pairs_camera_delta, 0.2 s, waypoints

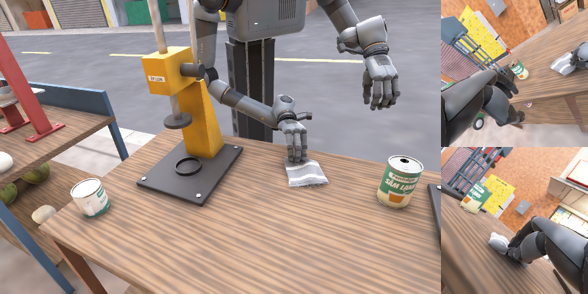R 246 33 766, 6 99 -13, -8 -12 -99, 0, tips 15 39 124, 24 52 125, 6 53 125, -13 51 122. L 461 -136 753, 8 90 44, 4 -44 90, 40, tips 17 -18 124, 26 -75 125, 6 -75 125, -15 -75 121. Camera 502, -10 -83 -55

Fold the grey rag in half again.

R: position x=+0 y=+0 z=+0 grip=+32 thumb thumb_x=+1 thumb_y=-21 thumb_z=+0 index index_x=+2 index_y=+22 index_z=+0 middle middle_x=+0 middle_y=+17 middle_z=+0 ring ring_x=-2 ring_y=+24 ring_z=+1 | L: grip=-1 thumb thumb_x=+0 thumb_y=+0 thumb_z=+0 index index_x=+0 index_y=+0 index_z=+0 middle middle_x=+0 middle_y=-1 middle_z=+0 ring ring_x=-1 ring_y=-1 ring_z=+0
